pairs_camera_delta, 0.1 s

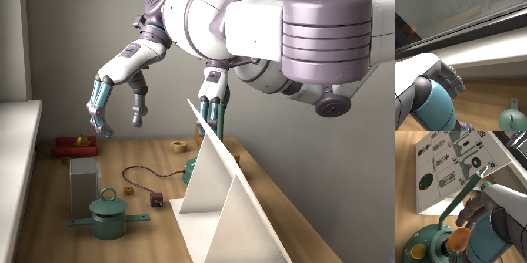R 44 -3 1509, -3 95 30, -36 27 -89, 48, tips 21 24 153, 34 93 154, 9 92 154. L -153 -18 1108, -3 95 31, 69 -20 70, 61, tips 21 -17 153, 33 -99 155, 9 -99 154. Base. Camera 598, 3 -95 -30

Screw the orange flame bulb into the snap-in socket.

R: position x=+0 y=+0 z=+0 grip=-7 thumb thumb_x=+0 thumb_y=+5 thumb_z=+0 index index_x=+0 index_y=-5 index_z=+0 middle middle_x=+0 middle_y=-4 middle_z=+0 | L: position x=+0 y=+0 z=+0 grip=+1 thumb thumb_x=+0 thumb_y=+0 thumb_z=+0 index index_x=+0 index_y=+0 index_z=+0 middle middle_x=+0 middle_y=+0 middle_z=+0
